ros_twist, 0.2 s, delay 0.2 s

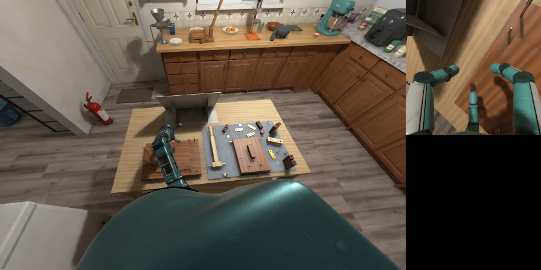R 588 -150 106, 35 -21 -91, -78 47 -41, 71, tips 0 -40 153, 40 23 153, -39 23 153. Base. Head -36 56. Camera 87 -42 834, 45 -33 -83, -59 -81 0

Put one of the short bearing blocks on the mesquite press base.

twist: {linear: {x: 0.004, y: 0.004, z: 0.067}, angular: {x: 0.16, y: 0.21, z: 0.00}}
gripper: {position: 0.064}
thumb: {thumb_x: 0.000, thumb_y: 0.000, thumb_z: 0.000}
index: {index_x: 0.000, index_y: 0.000, index_z: 0.000}
middle: {middle_x: 0.000, middle_y: 0.000, middle_z: 0.000}
cmd_vel: {linear: {x: 0.000, y: 0.000}, angular: {z: 0.00}}
head: {pan: 0.00, tilt: 0.00}
